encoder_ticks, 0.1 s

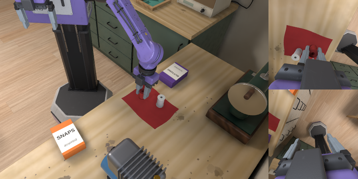R joints 145 1 64 80 116 103 -150, 419 63 322, 0 0 -100, 0 -100 0, 94. L joints 130 2 -35 88 54 -61 -74, 524 454 80, 7 -6 -100, -64 -77 0, 29. Torso joints 748. Camera 1099 400 763, -66 2 -75, -2 100 4
3694,2063,2779,2953,3366,3219,341,94,3533,2073,1653,3046,2665,1354,1209,29,748

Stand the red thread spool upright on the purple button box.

3694,2063,2779,2953,3366,3219,342,94,3544,2084,1642,3063,2662,1360,1185,0,748
